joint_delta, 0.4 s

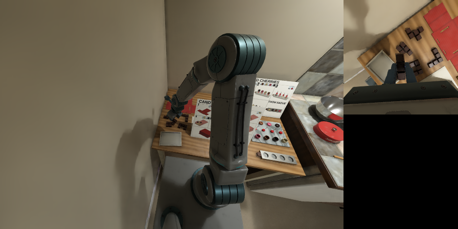R joints -11 30 18 127 -10 14 -22, 442 217 155, 12 18 -98, 84 -54 0, 20. Torso joints 613. Base. Head 8 54. Camera -4 160 815, 58 8 -81, 14 -99 0

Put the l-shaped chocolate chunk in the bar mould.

R573508574544448483385497 B500500500
